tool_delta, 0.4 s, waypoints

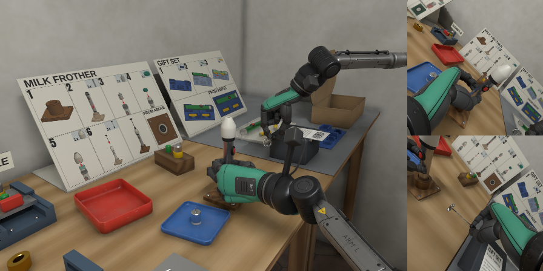R 183 288 785, 3 100 7, -92 0 38, 0, tips 16 38 124, 16 59 125, 7 45 62, -10 43 56, -22 42 51. L 49 293 628, -6 17 98, 100 0 6, 16, tips 14 -32 124, 19 -63 125, 7 -63 125, -10 -43 56, -22 -42 51. Base. Camera 383, -1 34 94, 100 2 0

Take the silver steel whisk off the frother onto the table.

R522521482499489490500t503525489i505473487r500500500l500500500 L500500500500500500485t505463481i501523491m498519490r500500500l500500500
